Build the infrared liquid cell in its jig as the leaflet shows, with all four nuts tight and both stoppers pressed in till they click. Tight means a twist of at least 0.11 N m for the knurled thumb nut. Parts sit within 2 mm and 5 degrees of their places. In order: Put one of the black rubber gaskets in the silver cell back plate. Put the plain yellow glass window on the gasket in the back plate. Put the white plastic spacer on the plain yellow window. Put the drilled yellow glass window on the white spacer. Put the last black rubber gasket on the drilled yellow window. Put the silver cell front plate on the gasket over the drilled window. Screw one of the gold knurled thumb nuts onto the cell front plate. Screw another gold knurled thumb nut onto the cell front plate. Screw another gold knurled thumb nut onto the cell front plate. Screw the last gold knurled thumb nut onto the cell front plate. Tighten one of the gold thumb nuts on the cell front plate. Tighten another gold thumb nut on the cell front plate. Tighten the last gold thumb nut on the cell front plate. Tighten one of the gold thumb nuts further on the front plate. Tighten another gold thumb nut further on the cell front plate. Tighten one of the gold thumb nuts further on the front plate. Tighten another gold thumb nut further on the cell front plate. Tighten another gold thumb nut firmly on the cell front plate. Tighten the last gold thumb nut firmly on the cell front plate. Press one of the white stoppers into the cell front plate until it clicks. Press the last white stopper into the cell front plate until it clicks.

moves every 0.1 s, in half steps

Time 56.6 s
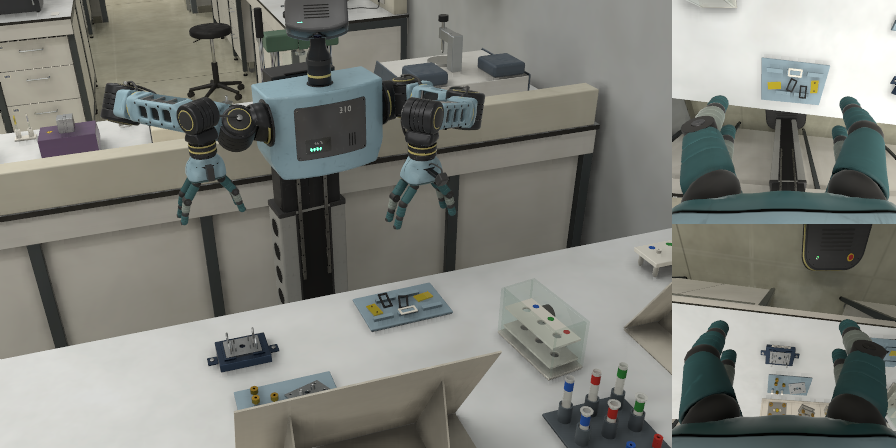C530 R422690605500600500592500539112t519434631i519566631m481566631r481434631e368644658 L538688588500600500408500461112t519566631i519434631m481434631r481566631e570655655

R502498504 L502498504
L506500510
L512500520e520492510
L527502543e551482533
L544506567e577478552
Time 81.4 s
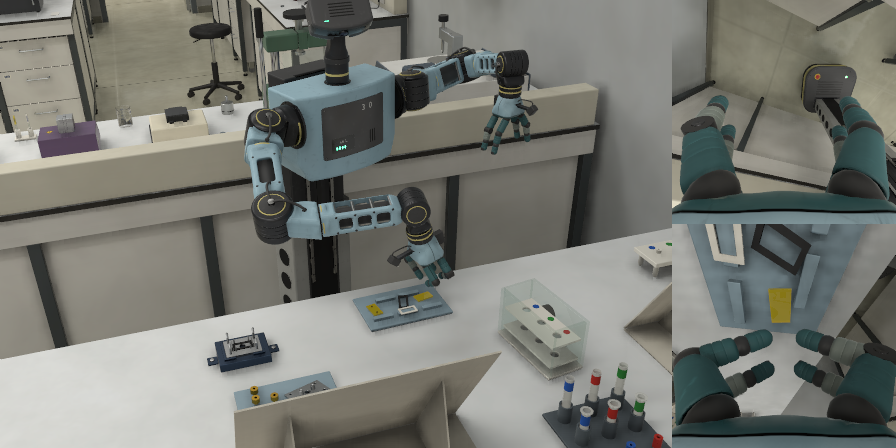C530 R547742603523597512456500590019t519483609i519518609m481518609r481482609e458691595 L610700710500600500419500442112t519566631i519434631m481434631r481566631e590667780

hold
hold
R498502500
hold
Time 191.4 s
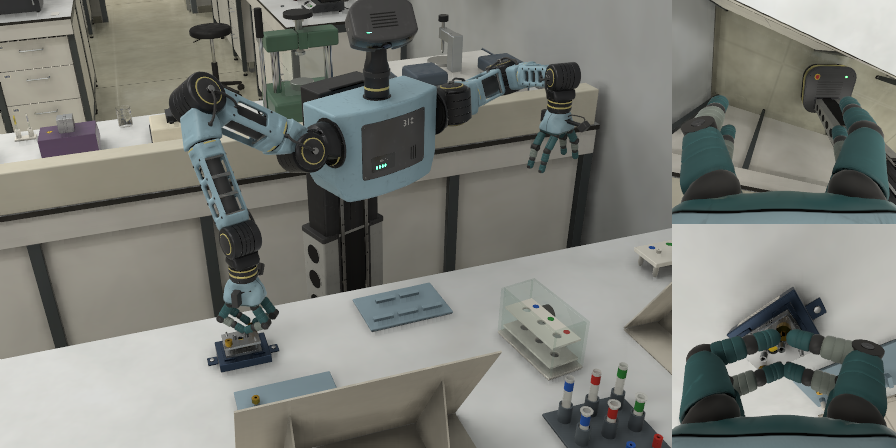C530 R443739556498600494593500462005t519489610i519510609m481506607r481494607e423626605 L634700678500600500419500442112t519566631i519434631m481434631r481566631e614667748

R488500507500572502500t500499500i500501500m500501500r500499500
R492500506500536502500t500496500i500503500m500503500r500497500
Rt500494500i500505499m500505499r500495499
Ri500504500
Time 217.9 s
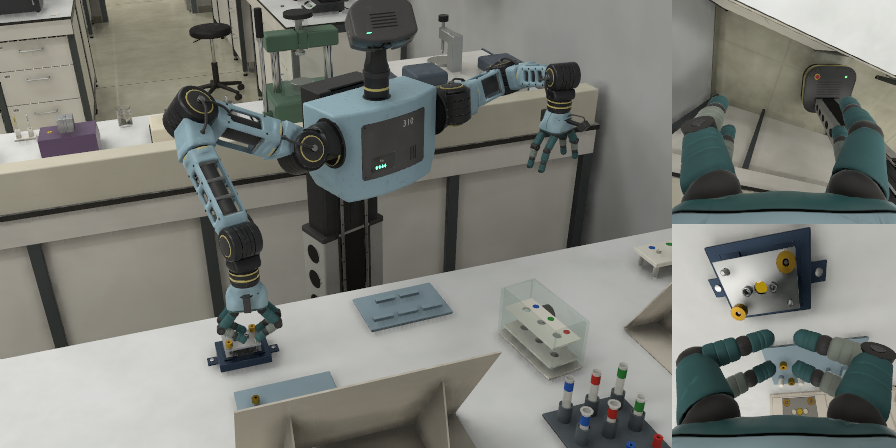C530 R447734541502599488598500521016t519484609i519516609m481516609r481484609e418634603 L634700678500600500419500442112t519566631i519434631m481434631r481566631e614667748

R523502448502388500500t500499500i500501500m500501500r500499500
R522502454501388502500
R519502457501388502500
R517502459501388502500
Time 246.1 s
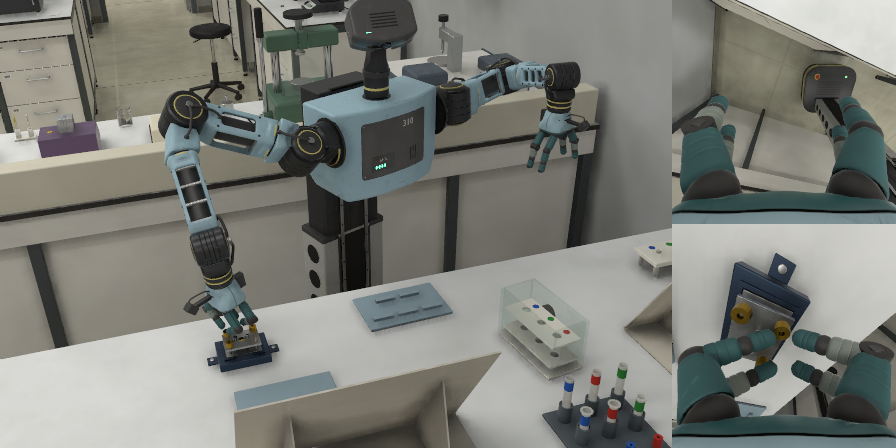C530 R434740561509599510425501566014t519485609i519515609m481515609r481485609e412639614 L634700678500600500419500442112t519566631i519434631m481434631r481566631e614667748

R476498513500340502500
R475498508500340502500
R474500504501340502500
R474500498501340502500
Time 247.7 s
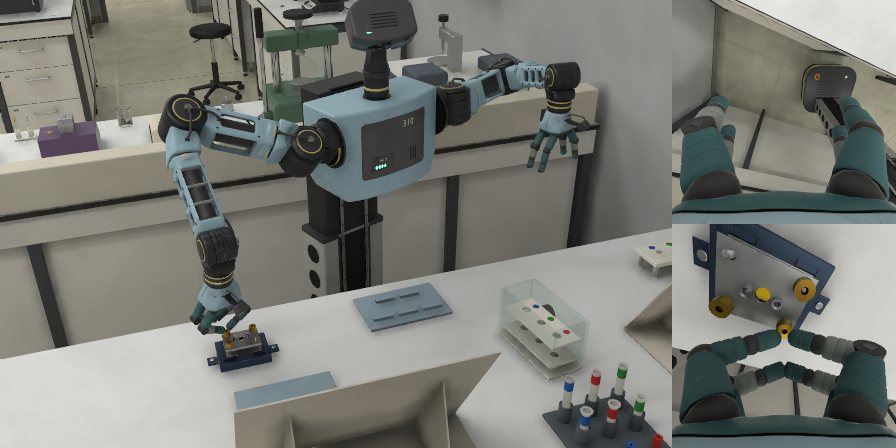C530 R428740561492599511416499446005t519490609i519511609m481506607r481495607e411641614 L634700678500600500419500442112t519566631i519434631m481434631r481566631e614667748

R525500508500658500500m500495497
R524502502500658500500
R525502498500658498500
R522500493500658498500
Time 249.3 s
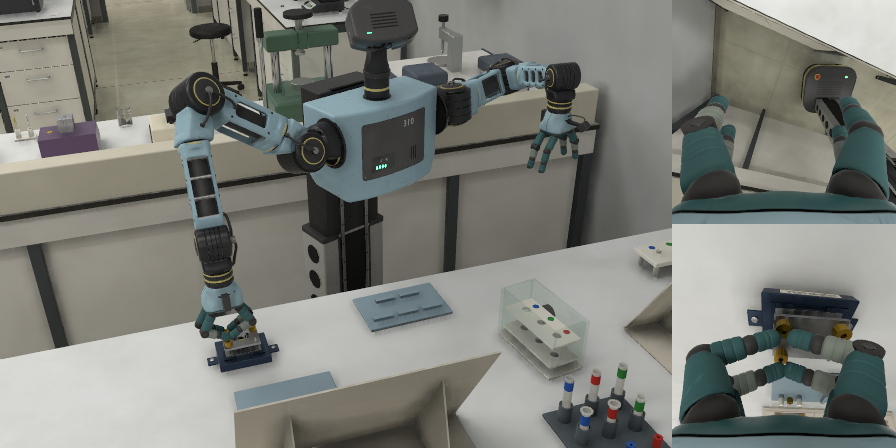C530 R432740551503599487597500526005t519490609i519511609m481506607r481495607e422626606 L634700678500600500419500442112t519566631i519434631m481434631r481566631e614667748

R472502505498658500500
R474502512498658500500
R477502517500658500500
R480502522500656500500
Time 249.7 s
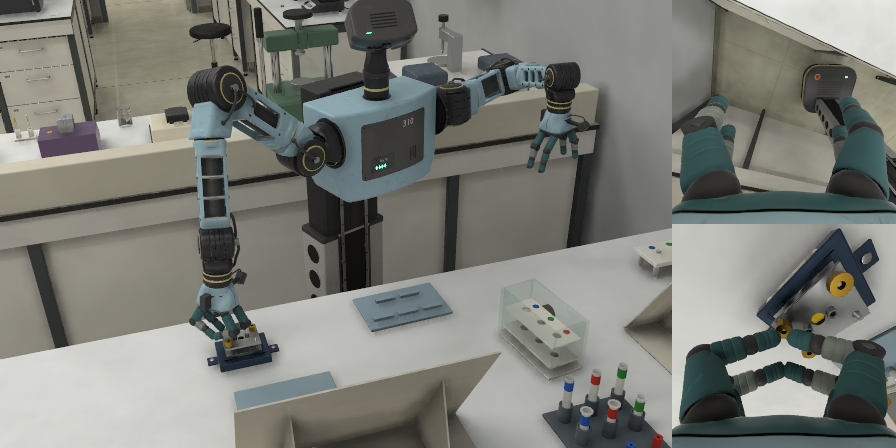C530 R428740552492599488582500443005t519490609i519511609m481506607r481495607e435619596 L634700678500600500419500442112t519566631i519434631m481434631r481566631e614667748

R483502525500650500500t500505497i500494497m500496498r500504498
R488500522500614502500t500502499i500498499m500499499r500501499e553494462
R494500517500574502500t500499500i500501500m500501500r500499500e531498477
Rt500496500i500503500m500503500r500497500e515500489
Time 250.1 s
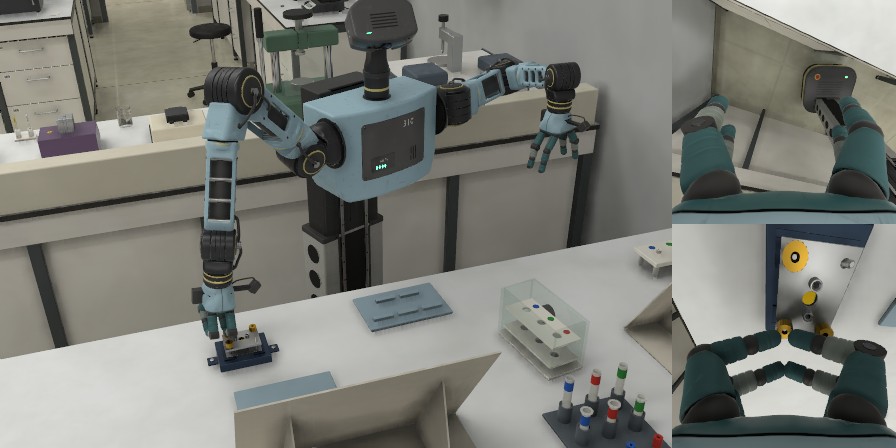C530 R426740555487599495535500406006t519490609i519512609m481507608r481493608e445617590 L634700678500600500419500442112t519566631i519434631m481434631r481566631e614667748

Rt500494500i500505500m500505500r500495500
R499500504500504500500t500496500
hold
Ri500500499m500504500r500496500
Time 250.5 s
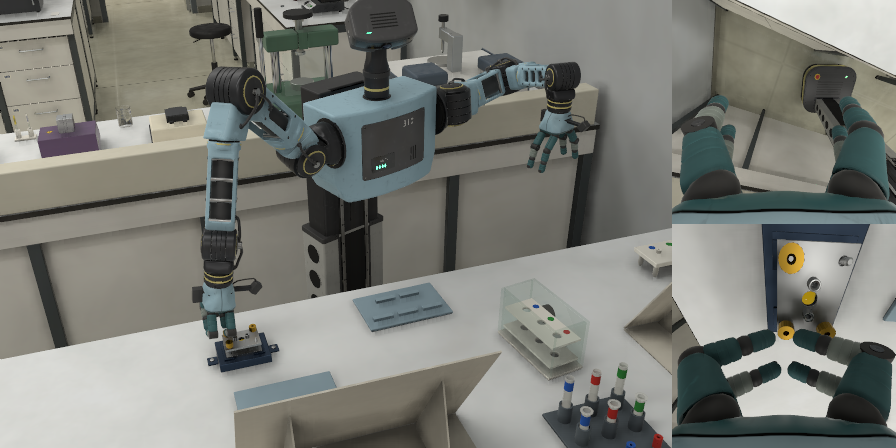C530 R426740555487599495532500405015t519485609i519516609m481511608r481489608e446617589 L634700678500600500419500442112t519566631i519434631m481434631r481566631e614667748

Ri500499500m500503501r500496501
R500500500500492500500m500503501
R502500492500454500500
R505500487500412500500m500501501
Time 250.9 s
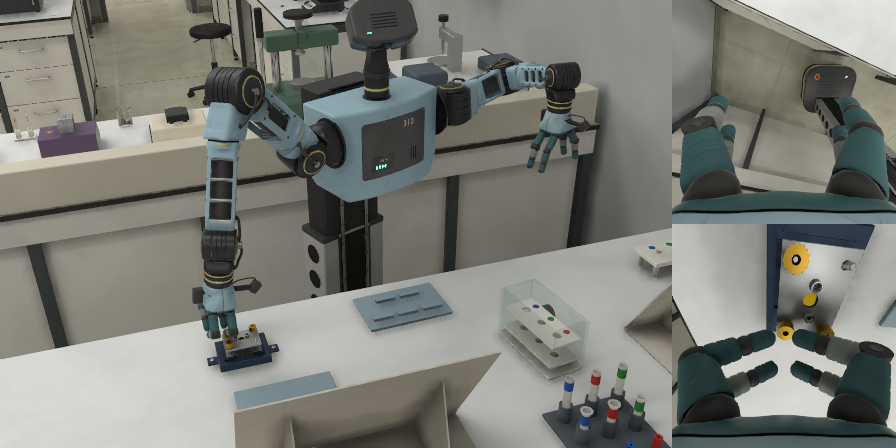C530 R427740555487599494543500410014t519485609i519515609m481514608r481486609e445617589 L634700678500600500419500442112t519566631i519434631m481434631r481566631e614667748

R511500482500376500500
R514500485500360500500
R519500488500354500500
R523500491500352500500e413536567
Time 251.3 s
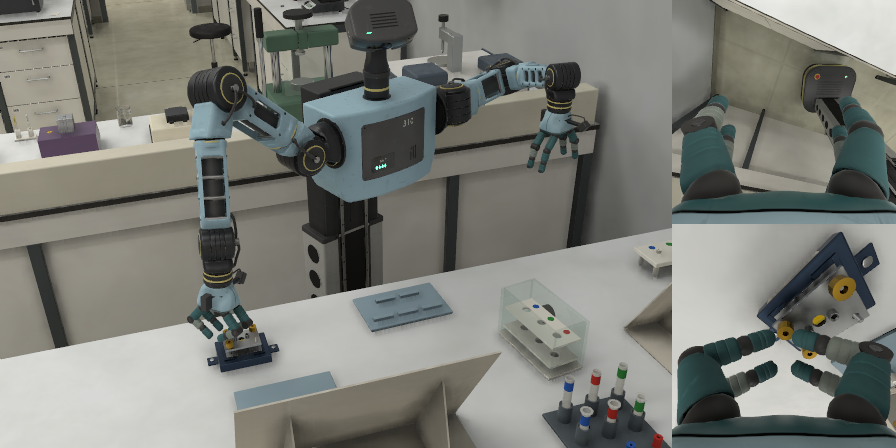C530 R429740552495599487593500463014t519485609i519515609m481515609r481486609e435619596 L634700678500600500419500442112t519566631i519434631m481434631r481566631e614667748

R524500496500352500500
R525500500500352500500
R523500506498352500500
R522500512498352500500
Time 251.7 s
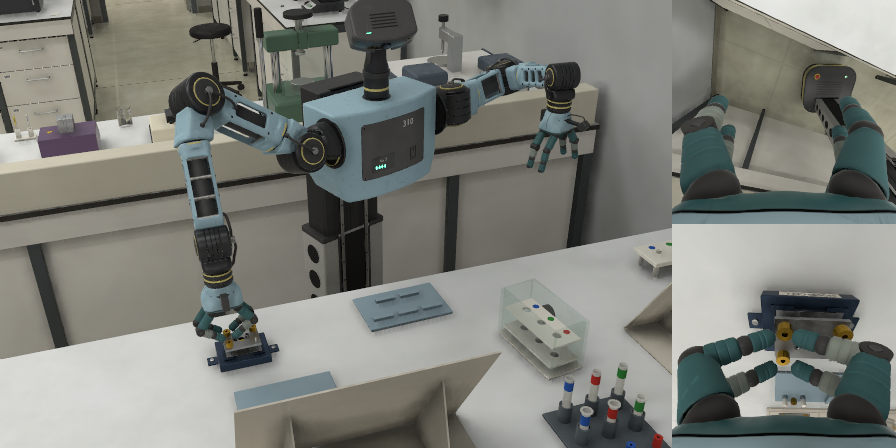C530 R433740552506599487591500542014t519485609i519515609m481515609r481486609e422626606 L634700678500600500419500442112t519566631i519434631m481434631r481566631e614667748

R519500515498352500500
R518500519500350500500
R513500522500350500500
R508500525500350500500
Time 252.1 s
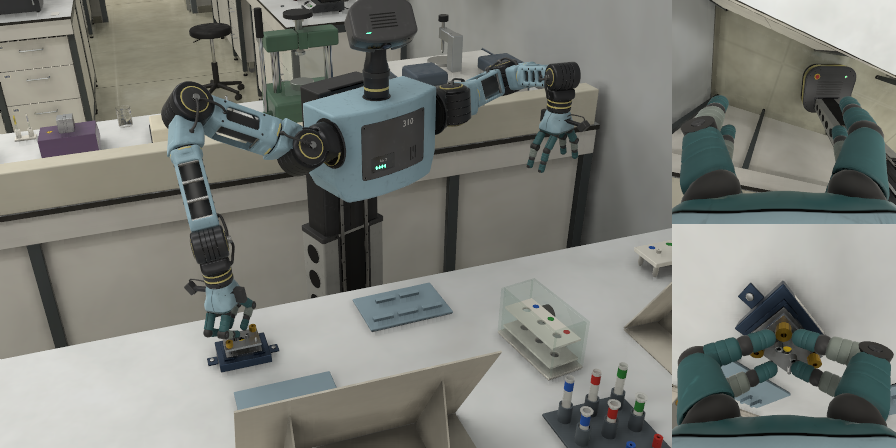C530 R436740555513599495532500595014t519485609i519515609m481515609r481486609e416633612 L634700678500600500419500442112t519566631i519434631m481434631r481566631e614667748

R502500525500352500500e478534513
R498500524500352500500e481532510
R492500523500352500500e484528504
R490500522500350500500t500505500i500495500m500495500r500505500e489524501
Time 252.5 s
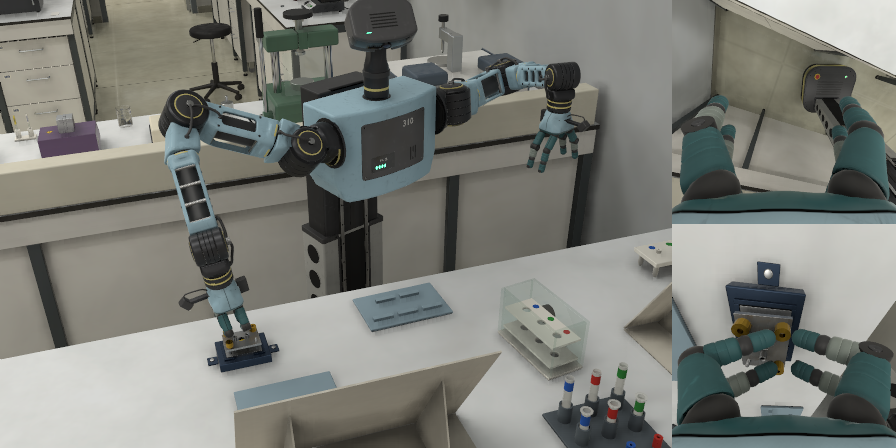C530 R435740559512599506453500588013t519485609i519515609m481515609r481486609e412638614 L634700678500600500419500442112t519566631i519434631m481434631r481566631e614667748

R485500519500350500500e492518500
R482500516500358500500t500505500i500495500m500495500e494514499
R484500513500392500500t500499500i500495500m500495500r500505500
R489500510500432500500i500501500m500495500r500505500
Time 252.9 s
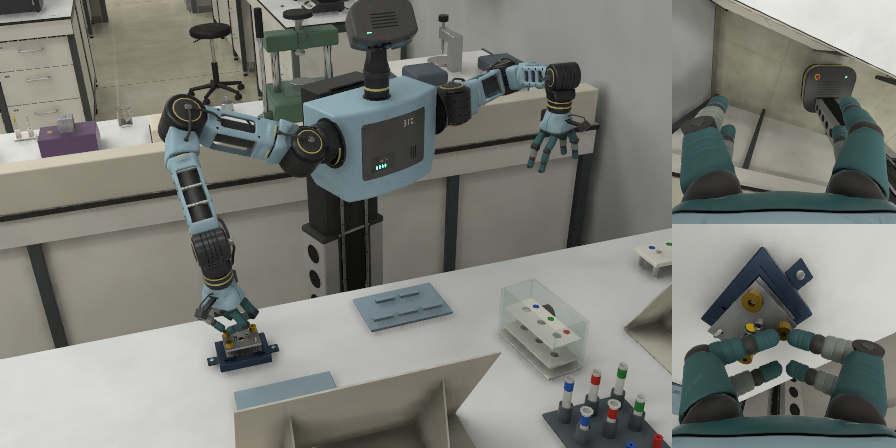C530 R433740561505599512406500535006t519488609i519510609m481509609r481491609e411641614 L634700678500600500419500442112t519566631i519434631m481434631r481566631e614667748

R494502507500464500500m500495500
R500502502500490500500t500501499i500498499m500499499r500500499
R507500498500540500500t500504498i500495497m500497497r500502497
R512500493500592500500i500493496m500497496r500503496
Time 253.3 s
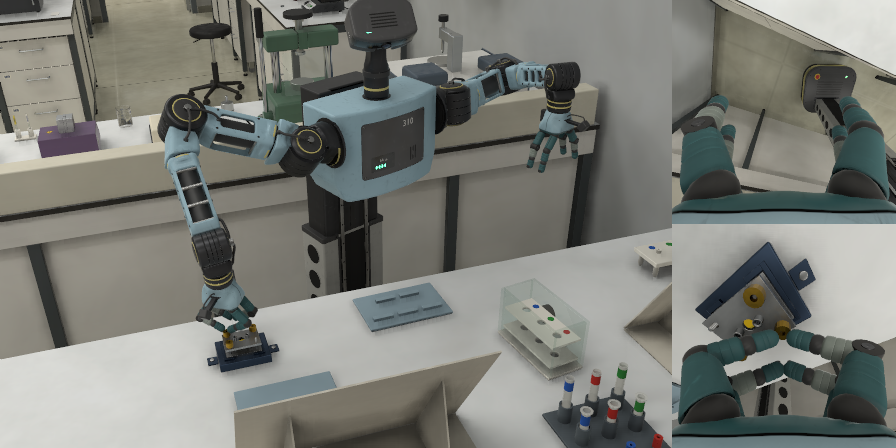C530 R433740562505599512407500536006t519488609i519510609m481506608r481493608e411641614 L634700678500600500419500442112t519566631i519434631m481434631r481566631e614667748

R517500488500634500500i500495498r500503498
R517500482500652500500i500495497e506488501
R514500479500658498500t500504498i500494497m500497498r500503498e506486501
R508500475500660498500i500493496r500504498e508482500
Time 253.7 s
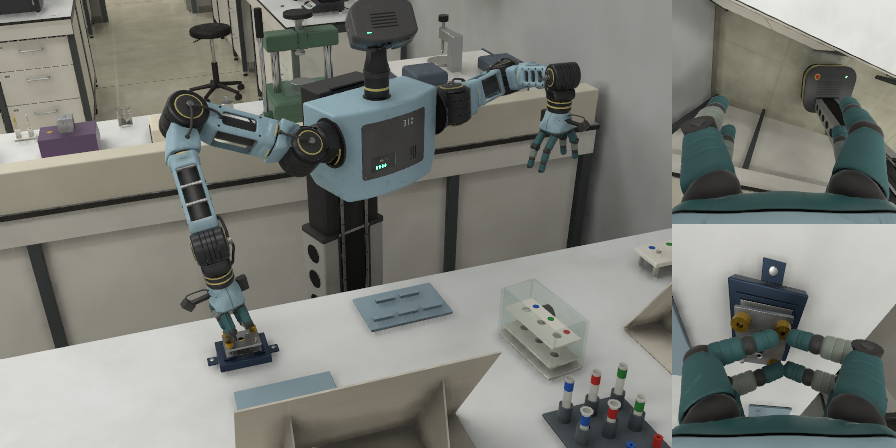C530 R436740559512599505462501592005t519488609i519510609m481506607r481493607e412639614 L634700678500600500419500442112t519566631i519434631m481434631r481566631e614667748

R502500474500662498500t500505497i500493495m500496497r500505497
R496502474500662498500i500492495m500495497
R490502475500662498500t500506496i500492494m500494496r500505496
R485502478500660500500
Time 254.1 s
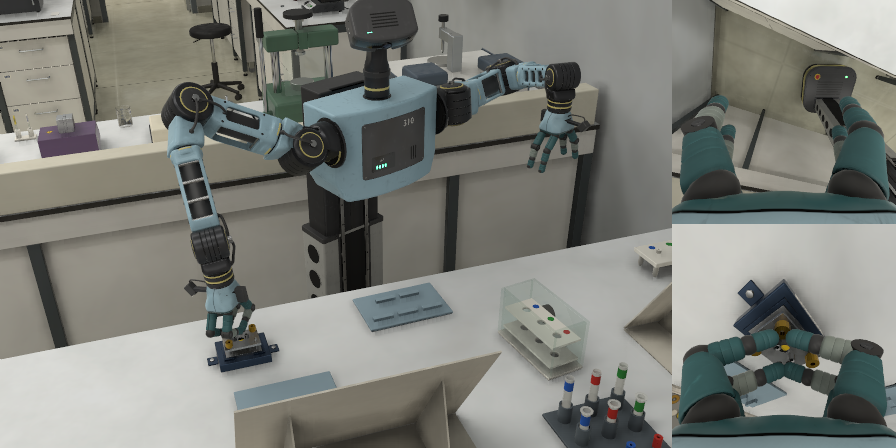C530 R436740554512599493547500588005t519488609i519510609m481506607r481494607e415634612 L634700678500600500419500442112t519566631i519434631m481434631r481566631e614667748

R480502482500660500500e539454469
R474502487500660500500
R471502493498662500500
R469500498500662500500
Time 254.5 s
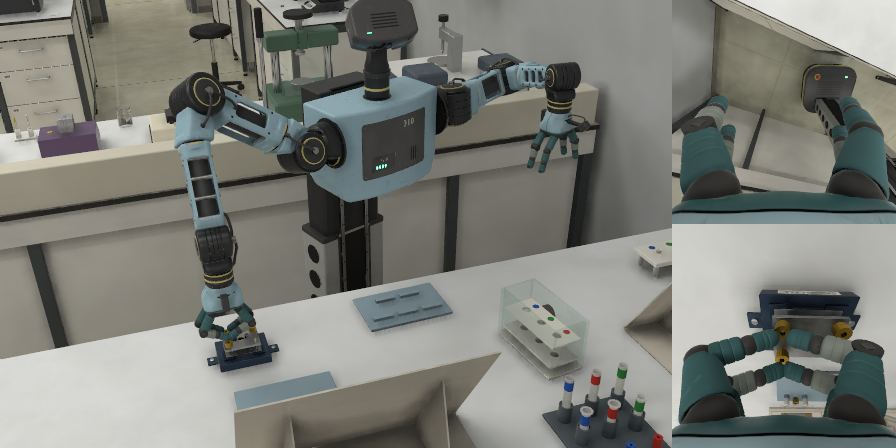C530 R432740551502599486598500519005t519488609i519510609m481506607r481494607e422626606 L634700678500600500419500442112t519566631i519434631m481434631r481566631e614667748

R470500505500662500500
R472500512500660500500
R475500516500660500500
R479500519500652500500t500504497i500493495m500496497r500504497e576478443
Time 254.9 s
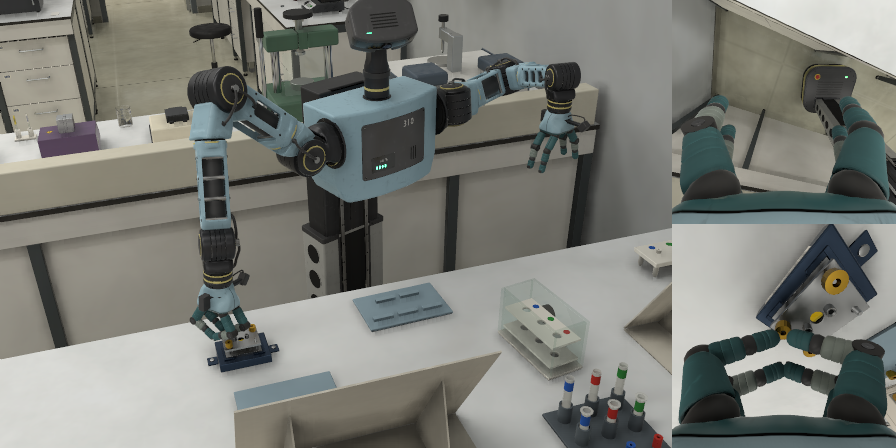C530 R428740552492599489577500437005t519489609i519510609m481506607r481494607e435619596 L634700678500600500419500442112t519566631i519434631m481434631r481566631e614667748

R485500519500618500500t500501499i500498499m500499499r500501499e554488458
R490500514500574502500t500499500i500501500m500501500r500499500e533494475
R494500509500536502500t500496500i500504500m500503500r500497500e516498487
Rt500495500i500505500m500504500r500496500e508500494
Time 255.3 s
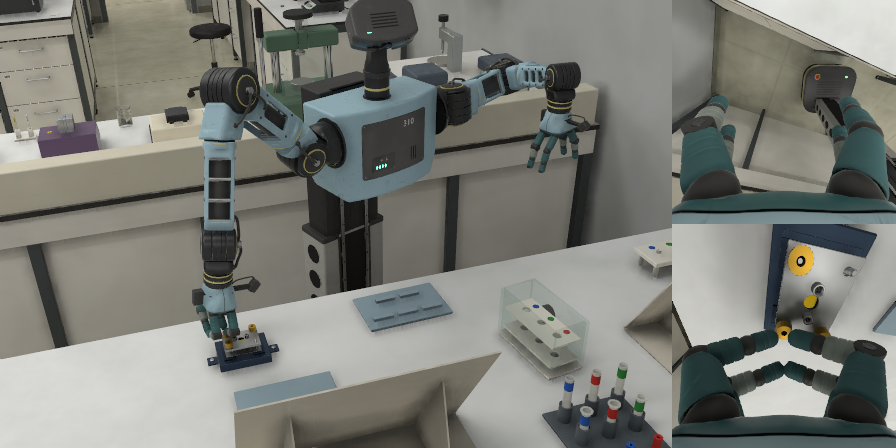C530 R426740554487599494544500410009t519487609i519512609m481508608r481492607e442617591 L634700678500600500419500442112t519566631i519434631m481434631r481566631e614667748

R497500503500504500500t500498500i500504500
Rm500506500r500495500
R500500502m500505501r500495501
hold
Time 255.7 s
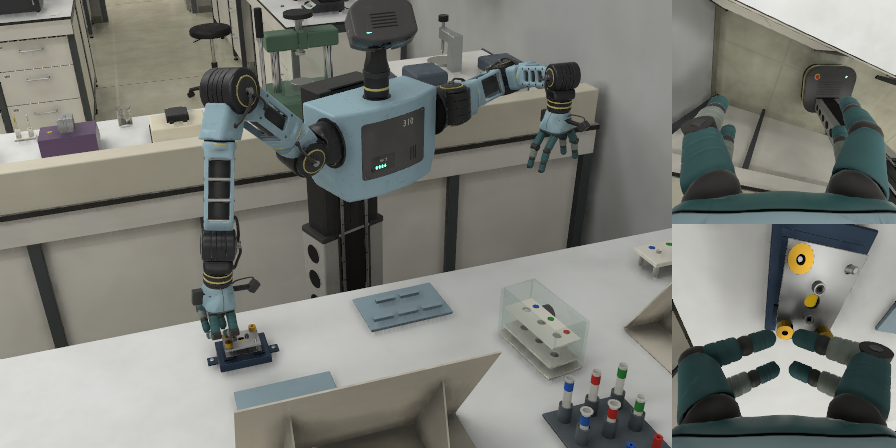C530 R426740554487599494543500410013t519486609i519515609m481513608r481487608e442617591 L634700678500600500419500442112t519566631i519434631m481434631r481566631e614667748

R500498502t500499500
R500488502r500499501
R501476496500496500500m500502501r500499501
R511466472500478500500r500499501
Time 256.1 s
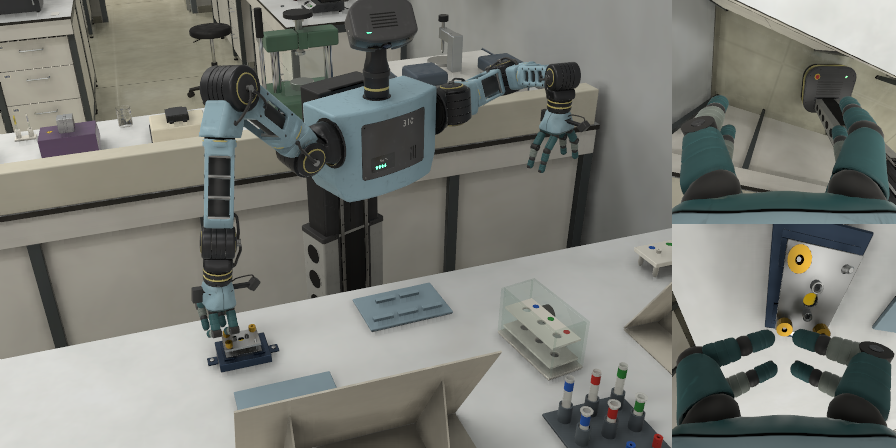C530 R426738554487599494544500410014t519485609i519515609m481515609r481485609e442616592 L634700678500600500419500442112t519566631i519434631m481434631r481566631e614667748

R527462443500452498500t500499500i500501500r500498500
R539472419500422498500
R546482406500400498500m500501500r500499500
R548494407500388498500
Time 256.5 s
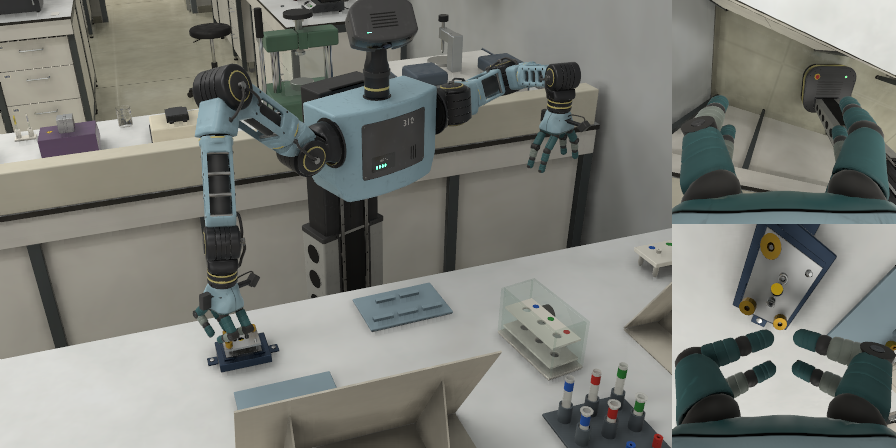C530 R433734542492599490577500436016t519484609i519516609m481516609r481484609e438618594 L634700678500600500419500442112t519566631i519434631m481434631r481566631e614667748

R547498413500384498500
R548500423500382498500
R547500429500380498500i500501500r500499500
R548502434502380500500
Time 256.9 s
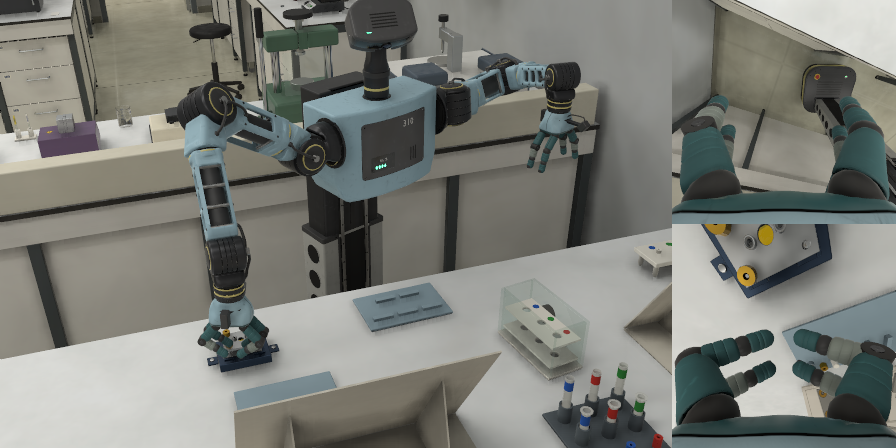C530 R441734529500599489600500496017t519484609i519516609m481516609r481484609e430627592 L634700678500600500419500442112t519566631i519434631m481434631r481566631e614667748

R549502436502380500500
R548502440500380500500
R547502444500380500500
R544502447500380500500
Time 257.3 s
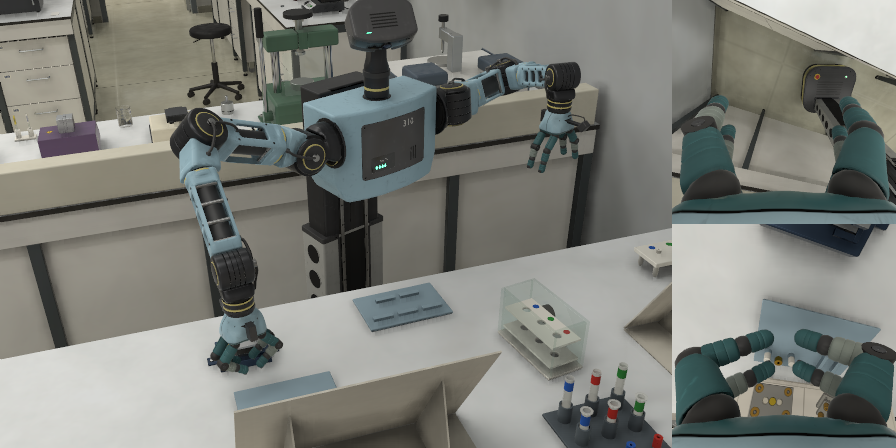C530 R449734519506600492581500558017t519484609i519517609m481516609r481483609e425640587 L634700678500600500419500442112t519566631i519434631m481434631r481566631e614667748

R541502451500384502500
R533502459500398502500e490592473
R527502468500416502500
R519500474500430502500e490606489
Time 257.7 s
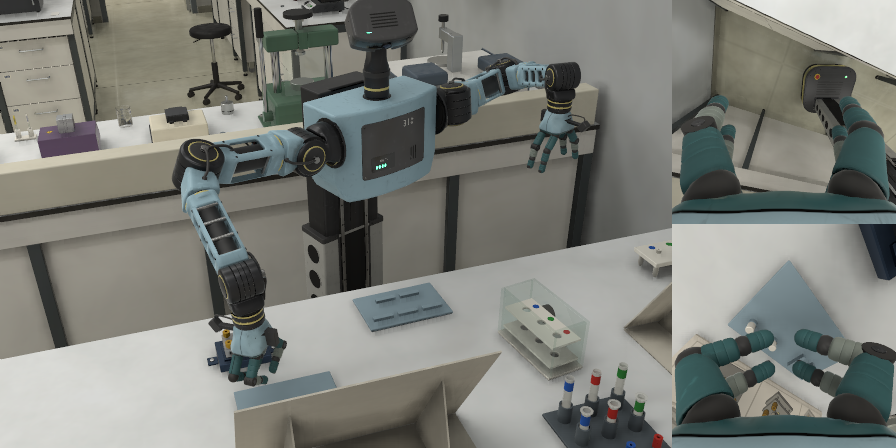C530 R454735513508600497538500592017t519484609i519517609m481516609r481483609e423654582 L634700678500600500419500442112t519566631i519434631m481434631r481566631e614667748

R513502474498434501500e498642491 Le498502500
R517510465498422501500e523670481
R525524457500412502500t500499500m500501500e553658468
R535538453500416502500e575622457
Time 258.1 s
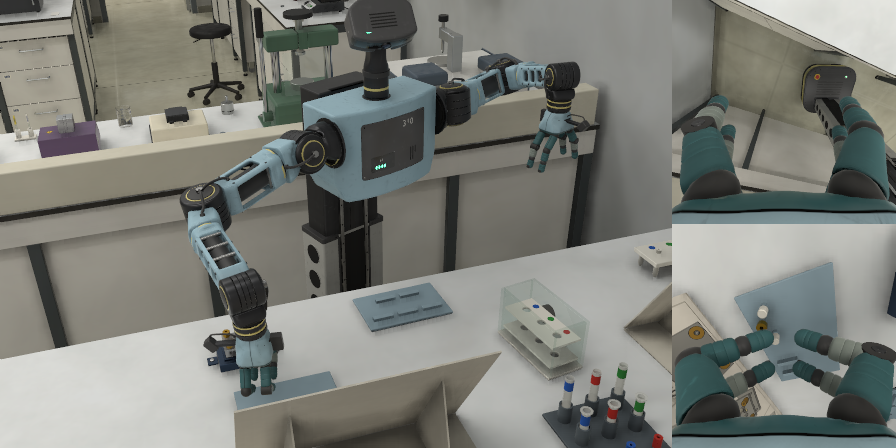C530 R456737507509600500497500600018t519483609i519517609m481517609r481483609e425677580 L633700678500600500419500442112t519566631i519434631m481434631r481566631e614667748

R536544455499430504500
R529538466497452503500
R518528478497470503500
R509514490
